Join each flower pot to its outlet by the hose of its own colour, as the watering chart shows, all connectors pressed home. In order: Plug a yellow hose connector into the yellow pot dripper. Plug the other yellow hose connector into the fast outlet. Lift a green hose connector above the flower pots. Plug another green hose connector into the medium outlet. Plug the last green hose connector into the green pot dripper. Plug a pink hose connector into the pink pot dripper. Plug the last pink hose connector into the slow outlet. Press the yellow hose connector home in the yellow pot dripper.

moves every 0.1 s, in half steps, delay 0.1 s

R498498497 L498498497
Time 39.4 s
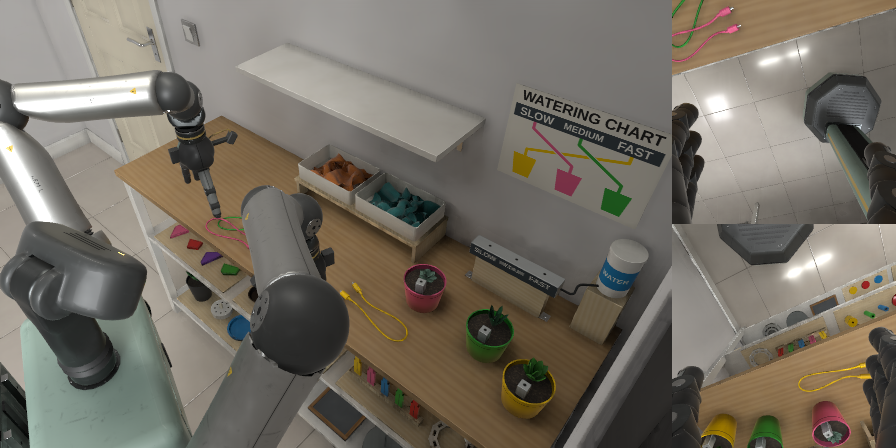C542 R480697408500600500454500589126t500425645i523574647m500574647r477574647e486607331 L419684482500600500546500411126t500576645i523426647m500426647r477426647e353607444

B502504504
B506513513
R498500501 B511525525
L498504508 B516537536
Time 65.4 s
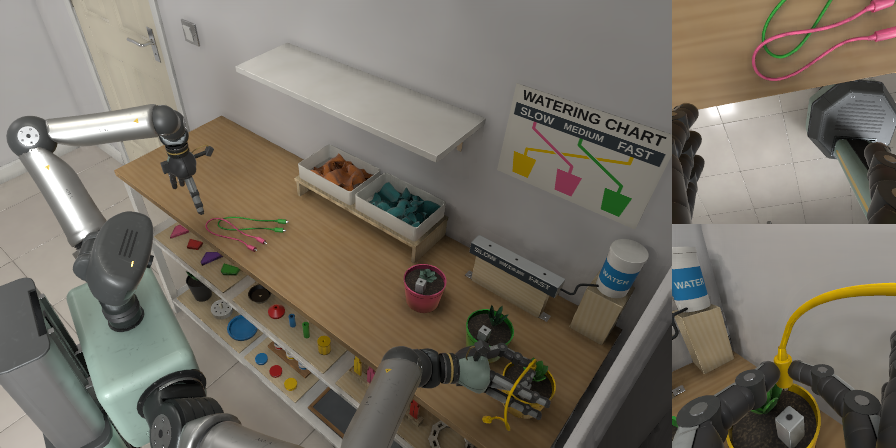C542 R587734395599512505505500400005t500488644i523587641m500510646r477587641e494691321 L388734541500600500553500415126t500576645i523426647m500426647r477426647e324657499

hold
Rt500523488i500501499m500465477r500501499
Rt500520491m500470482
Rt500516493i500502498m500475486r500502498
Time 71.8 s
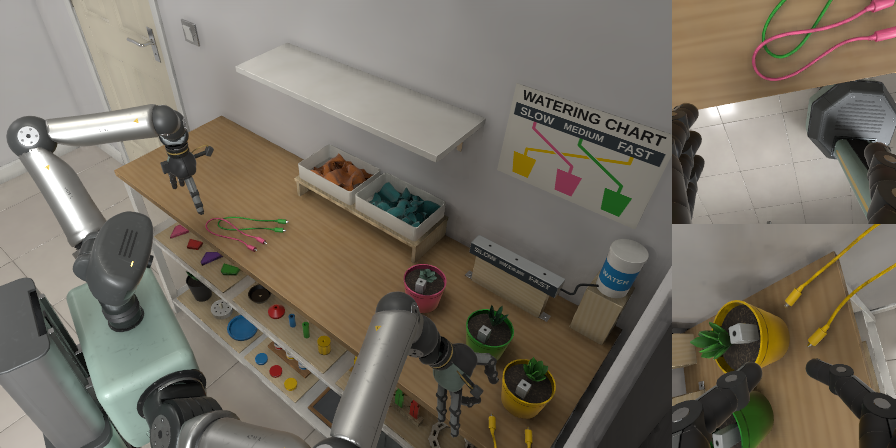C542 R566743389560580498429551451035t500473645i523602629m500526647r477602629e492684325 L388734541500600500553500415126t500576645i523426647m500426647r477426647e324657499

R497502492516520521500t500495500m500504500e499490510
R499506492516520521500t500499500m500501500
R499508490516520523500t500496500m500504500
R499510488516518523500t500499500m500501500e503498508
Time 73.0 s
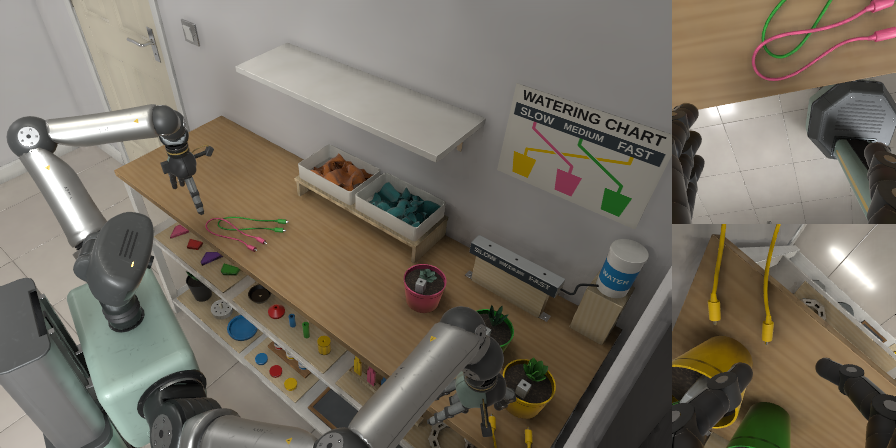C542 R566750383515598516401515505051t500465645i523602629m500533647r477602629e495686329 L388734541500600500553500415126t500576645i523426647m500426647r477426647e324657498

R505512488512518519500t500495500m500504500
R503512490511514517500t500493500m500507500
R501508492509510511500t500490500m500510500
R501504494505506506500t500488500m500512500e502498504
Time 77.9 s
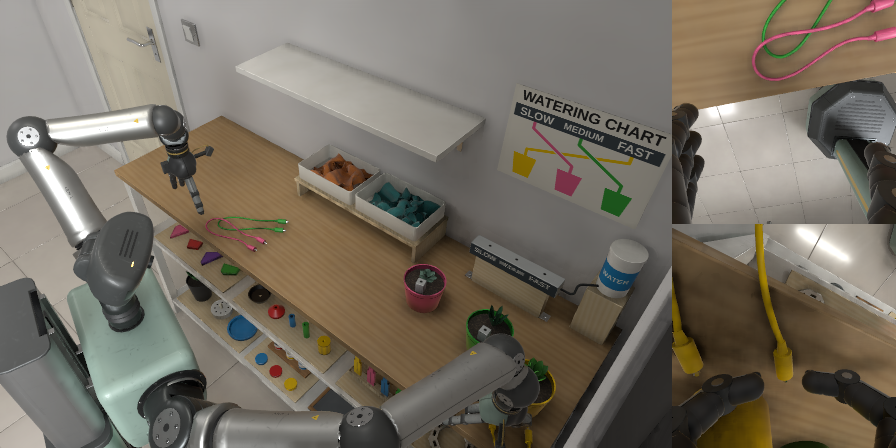C542 R576772387504598520402500520026t500477629i523602629m500521630r477602630e504696342 L388734541500600500553500415126t500576645i523426647m500426647r477426647e324657499

R498516500
R498512498500500500500
R498508500
R498504500
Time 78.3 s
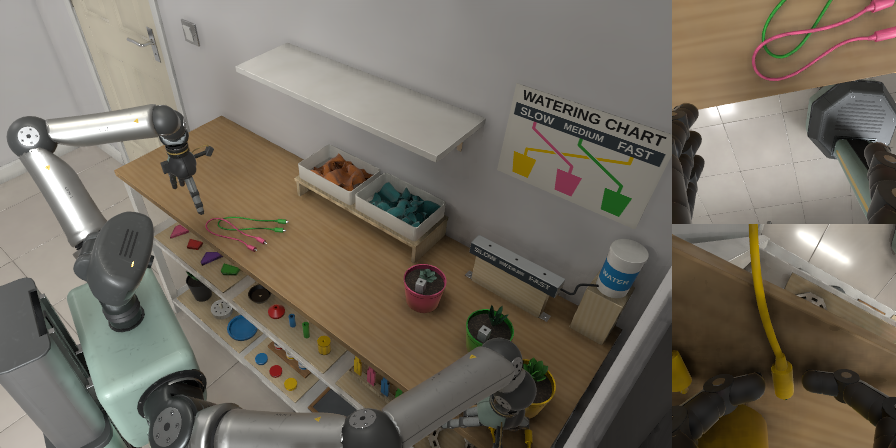C542 R576776387504598519402500520025t500477629i523602629m500521631r477602630e505697342 L388734541500600500553500415126t500576645i523426647m500426647r477426647e323657499

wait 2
R498500498m500501500
R498500496t500502500m500498500
Rt500505500m500495500
hold
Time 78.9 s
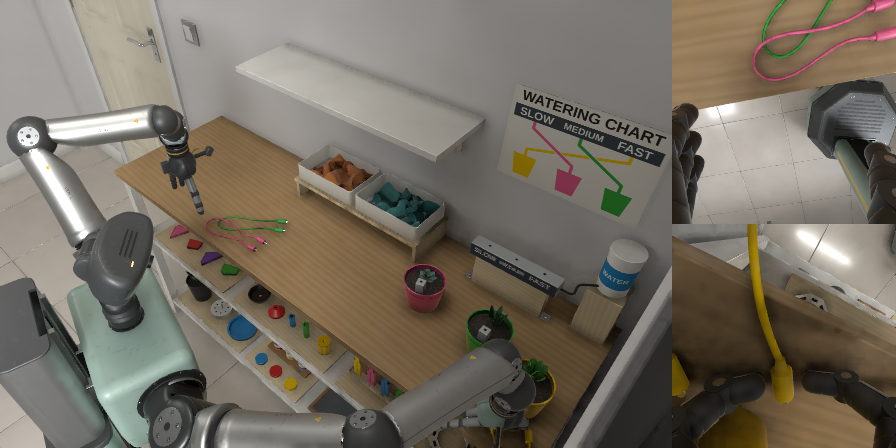C542 R576776387504598519402500520025t500478629i523602629m500520631r477602630e505697342 L388734541500600500553500415126t500576645i523426647m500426647r477426647e324657499

Rt500504500m500495500
Rt500503500m500495500
Rt500503500m500495500
Rt500503500m500495500
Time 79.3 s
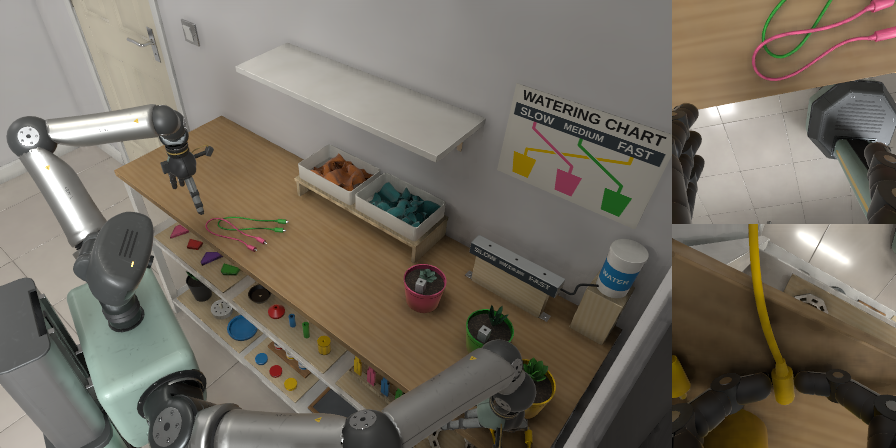C542 R576776387504598519402500520013t500482629i523602629m500514631r477602630e505698341 L388734541500600500553500415126t500576645i523426647m500426647r477426647e324657499

Rt500499499m500499499
Rt500501498i500498502m500496497r500499500
R498498500t500503497i500495504m500493495r500496503
R498494500t500506497i500494505m500489494r500494505
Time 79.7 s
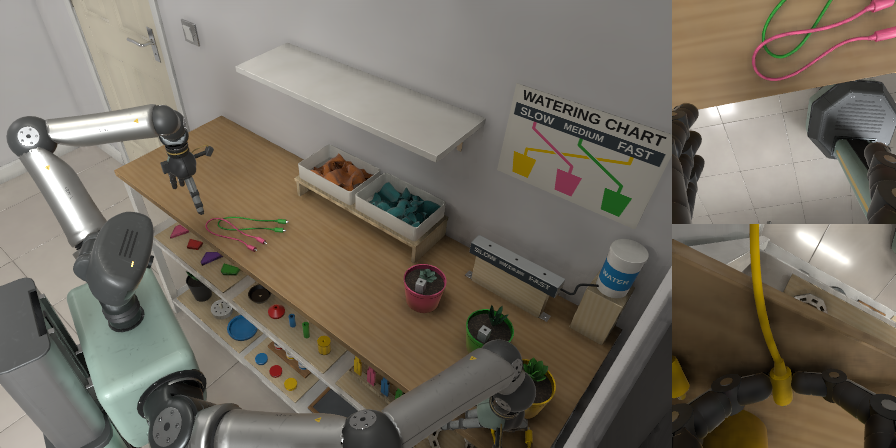C542 R576776387504598519402500520011t500483628i523601630m500512629r477598633e505698341 L388734541500600500553500415126t500576645i523426647m500426647r477426647e324657499

R498488500t500505498i500494505m500492496r500494505
R498482500t500504499i500494505m500495499r500495503
R498476500t500503499i500493505m500497499r500497502
R498472500i500493505
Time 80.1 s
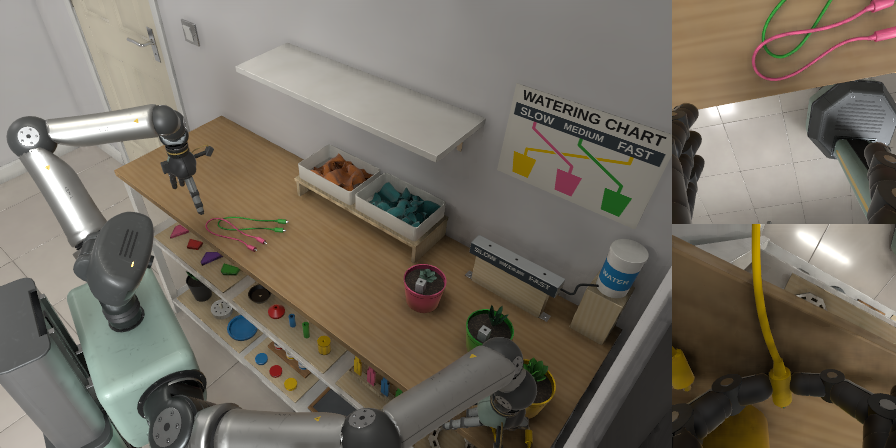C542 R576774387504598519402500520010t500483628i523595635m500511630r477591639e505697342 L388734541500600500553500415126t500576645i523426647m500426647r477426647e324657499

R496472500i500493504m500496498r500496503
R494472501i500493504
R492474503i500493504r500497502
R489476507i500493504r500501499
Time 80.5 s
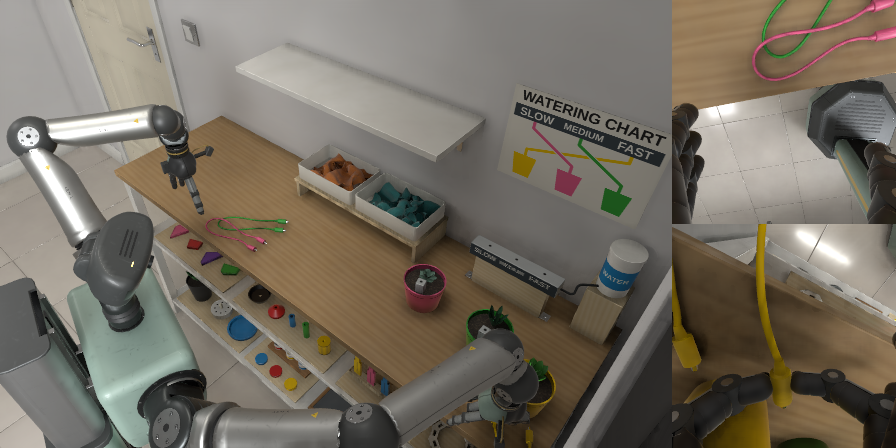C542 R575768387504598519402500520011t500483628i523586641m500511630r477588641e504694343 L388734541500600500553500415126t500576645i523426647m500426647r477426647e324657499

R485478509
R481480510
R481482510
R481484510
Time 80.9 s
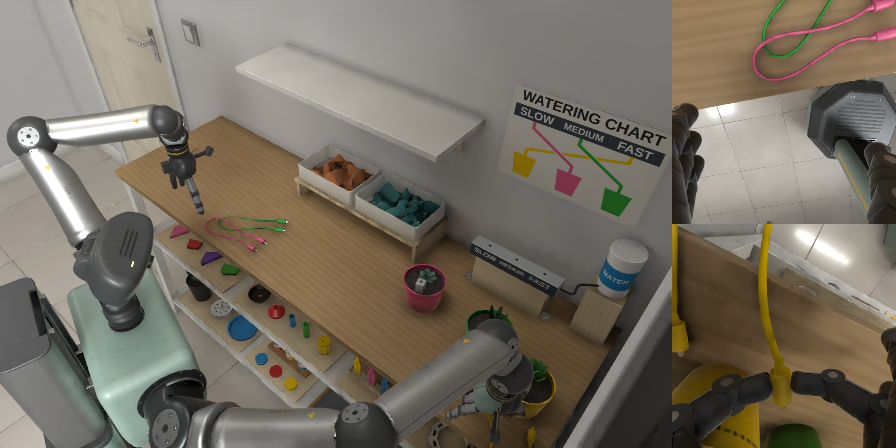C542 R572764389504598519402500520011t500483628i523581644m500511630r477586642e503692342 L388734541500600500553500415126t500576645i523426647m500426647r477426647e324657499

R485490509
R490492505
Re497490506
R496496500
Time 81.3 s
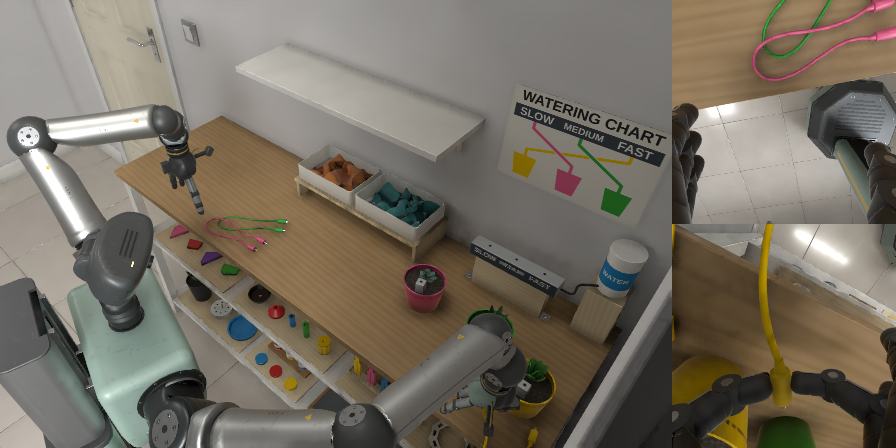C542 R570762391504598519402500520011t500483628i523581644m500511630r477585642e502690341 L388734541500600500553500415126t500576645i523426647m500426647r477426647e324657499

hold
hold
hold
hold
R494496501498498498500m500494497
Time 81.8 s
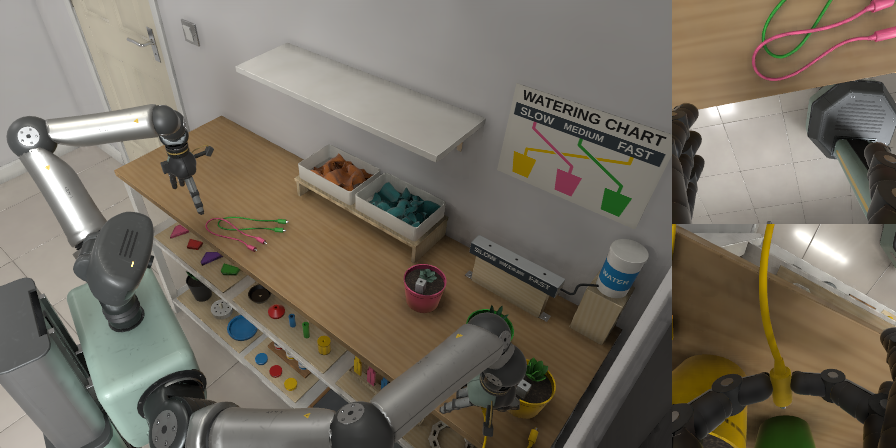C542 R569762391504598519402500520011t500483628i523581644m500511630r477585642e501690341 L388734541500600500553500415126t500576645i523426647m500426647r477426647e324657499

R492494505497494494500t500504499i500498501m500493497
R487490511493490489500t500505498m500492496
R483486513491488485500i500498501r500503498
R479482516490484481500
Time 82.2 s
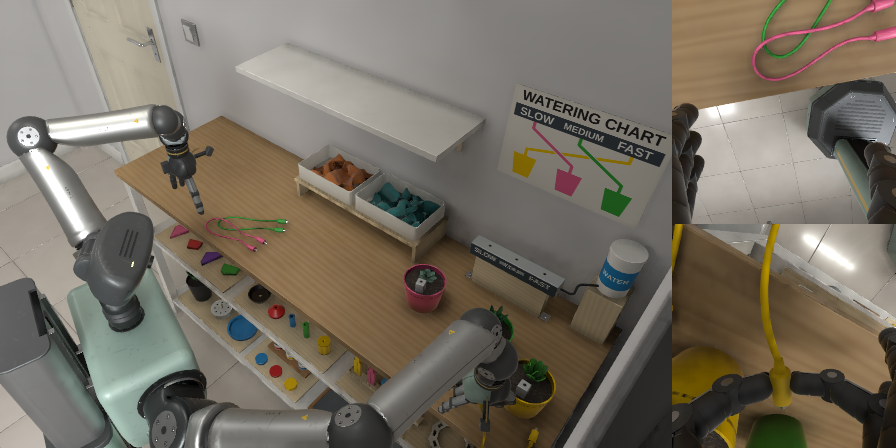C542 R567760393510598515401508514010t500483628i523579645m500511630r477585642e500688339 L388734541500600500553500415126t500576645i523426647m500426647r477426647e324657499

R476482518490482479500
R478482520490480479500
R480480518490480479500
R480478518488480479500
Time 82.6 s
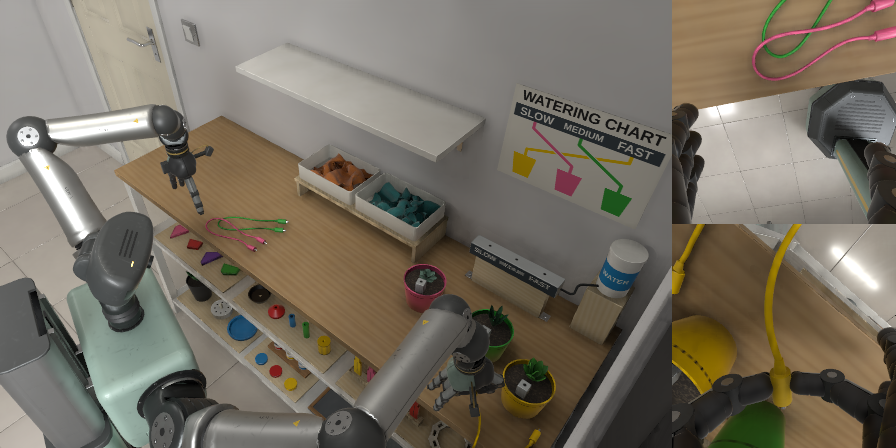C542 R563756397524597510403524498010t500483628i523579645m500511630r477585642e497685335 L388734541500600500553500415126t500576645i523426647m500426647r477426647e324657499

R480478518488482477500
R480478518488482477500
R481478516490480479500
R481478516490480479500
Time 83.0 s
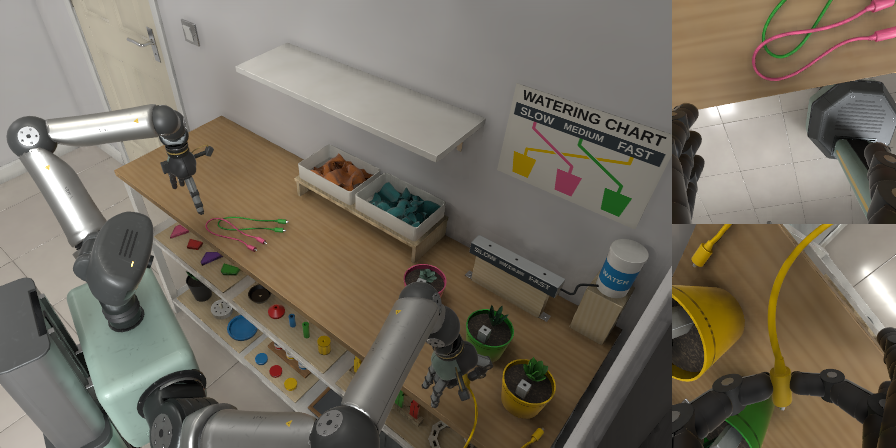C542 R560752401538592506410539481010t500483628i523579645m500511630r477585642e495681334 L388734541500600500553500415126t500576645i523426647m500426647r477426647e324657499

R483478515488480479500
R485476515488480479500
R485476515490482479500
R485478515490482479500
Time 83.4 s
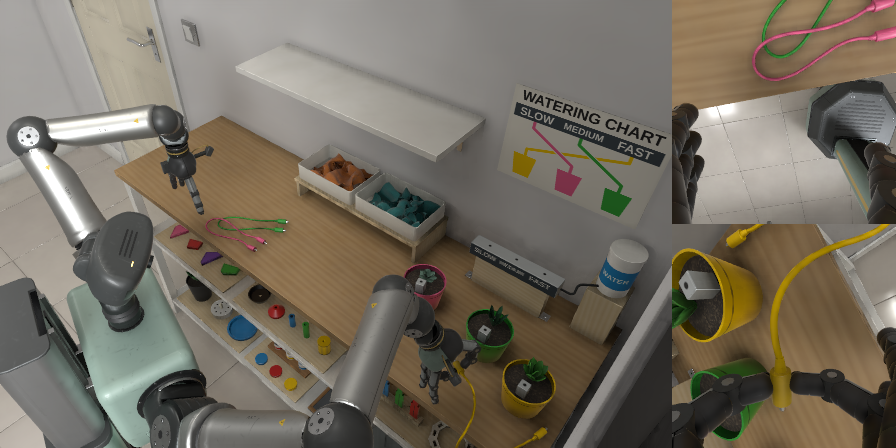C542 R557747405552585504421550465010t500483628i523579645m500511630r477585642e493678334 L388734541500600500553500415126t500576645i523426647m500426647r477426647e324657499

R485476515488480479500
R487476515488480479500e487480507
R487476513488482477500
R487476511490482477500
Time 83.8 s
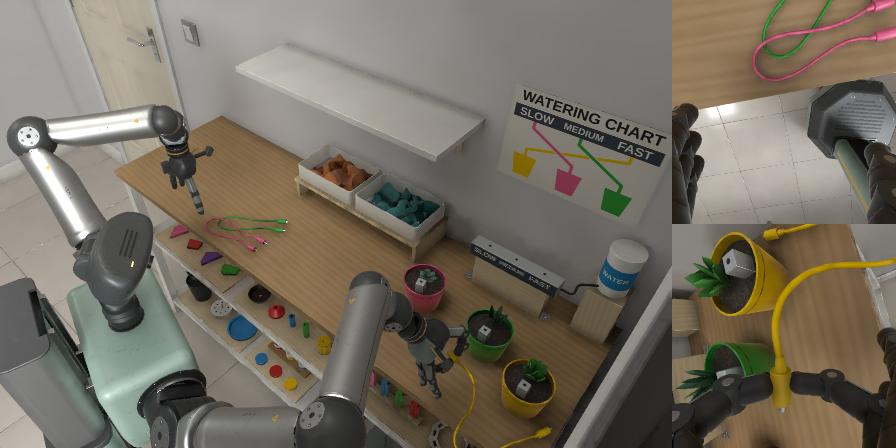C542 R555742408565576505436558449010t500483628i523579645m500511630r477585642e490674335 L388734541500600500553500415126t500576645i523426647m500426647r477426647e324657499

R489474511490480479500
R493474511490480479500
R493474509488482479500
R493474507486482479500
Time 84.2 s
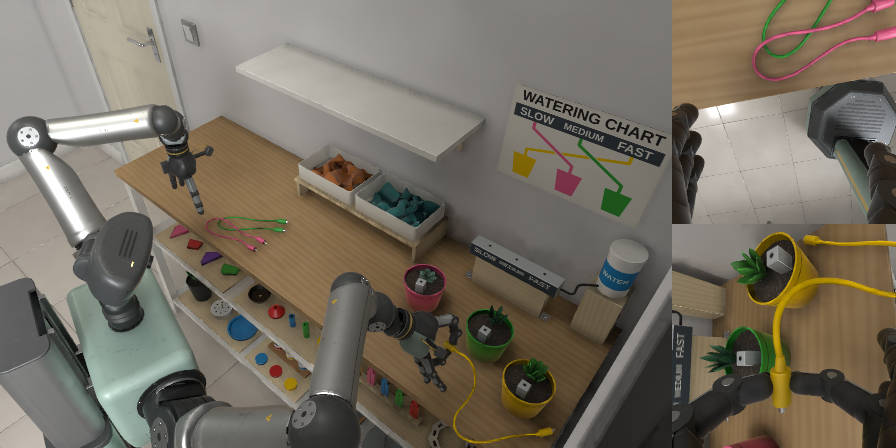C542 R553737411574567509452562438010t500483628i523579645m500511630r477585642e489673334 L388734541500600500553500415126t500576645i523426647m500426647r477426647e324657499

R493474509484482479500
R493474511484484479500
R495470512482486480500
R497470514482486480500e490478521
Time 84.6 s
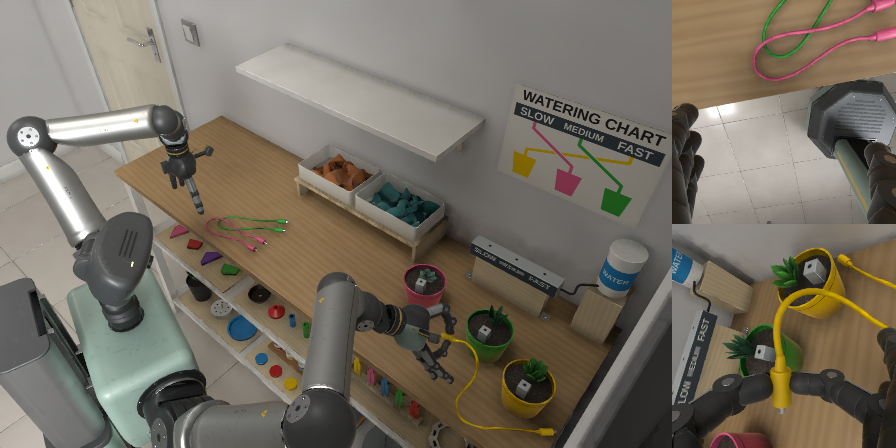C542 R552730413583555511472558424010t500483628i523579645m500511630r477585642e487670336 L388734541500600500553500415126t500576645i523426647m500426647r477426647e324657499

R499470514482486480500
R499470512480486480500
R501470512480486480500
R501468514482486478500
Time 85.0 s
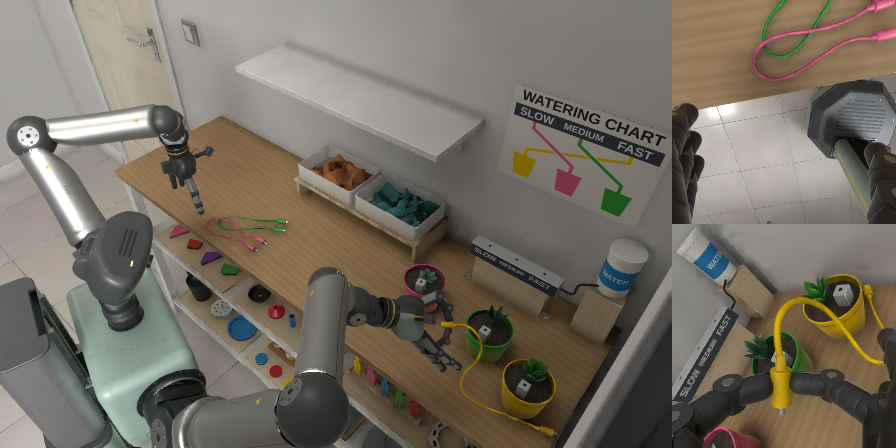C542 R553724417589544513488548413010t500483628i523579645m500511630r477585642e485666340 L387734541500600500553500415126t500576645i523426647m500426647r477426647e324657499

R501466516482486478500
R503466516482486480500
R505466514482486480500
R507466513480486480500
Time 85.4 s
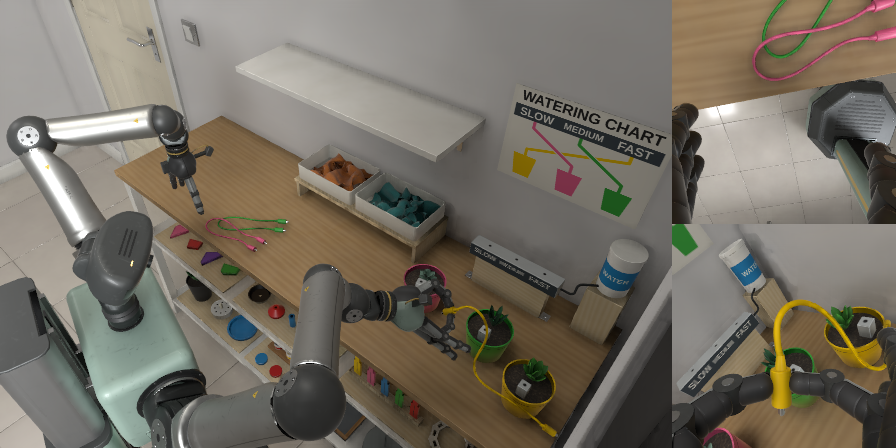C542 R554717421593533517504536407010t500483628i523579645m500511630r477585642e484664341 L387734541500600500553500415126t500576645i523426647m500426647r477426647e324657499

R507466515480486480500
R507464517482484478500
R507464515482484478500e514520481
R509462513482486480500e522534474
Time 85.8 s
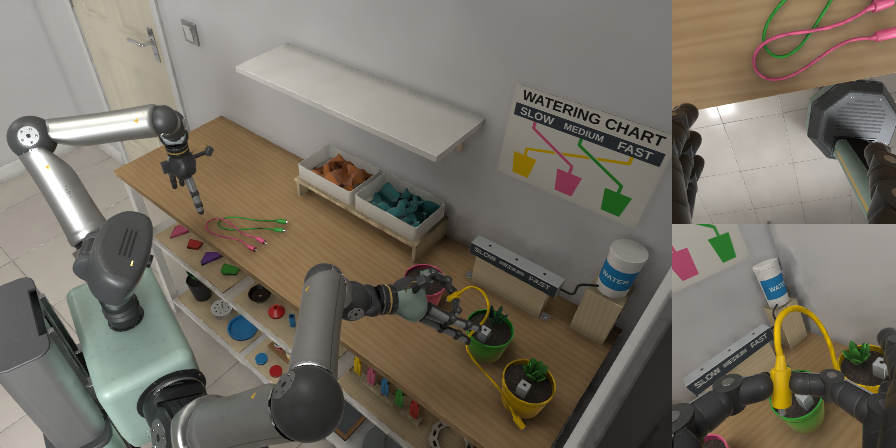C542 R555710424595523522517522404010t500483628i523579645m500511630r477585642e483664340 L387734542500600500553500415126t500576645i523426647m500426647r477426647e324657499

R511462509482486480500t500506497i500499500e523538470
R511466509483486482500t500507497m500491496e521538470
R507472509487488485500t500508496m500489494e520534476
R503480508491492489500t500509496m500487493
